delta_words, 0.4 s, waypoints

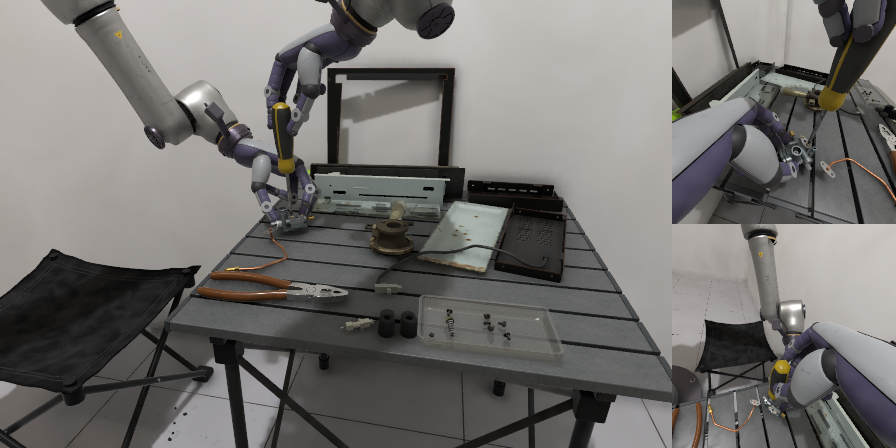R -75 134 666, -30 94 -17, -64 -6 77, 16, tips 13 35 136, 24 69 139, 6 66 137, -11 28 71. L -82 297 709, 19 78 -59, -95 0 -31, 30, tips 17 -29 136, 24 -73 137, 5 -78 137, -11 -28 70. Camera 320, 0 40 91, 100 1 0

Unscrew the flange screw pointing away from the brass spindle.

R up 12 away 2 cw 10 tipleft 1 close 14t501522493i499485495m500492497r500500500 L left 1 down 5 near 2 tipaway 0 close 15t496480494i501505499m499517494r500500500
